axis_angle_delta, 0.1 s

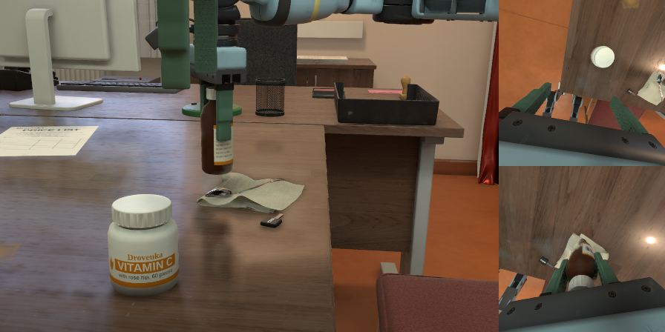R 522 -414 112, 0 0 -100, 54 -84 0, 46. L 482 -73 236, 0 0 -100, 0 -100 0, 110. Camera 378 409 283, 11 -96 -26, -99 -11 1

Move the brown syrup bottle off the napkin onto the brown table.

right position: 4.8 -0.5 0.0; rotation: 0.63 -0.77 0.06 0.4; gripper: 3.6
left position: -0.1 0.0 0.0
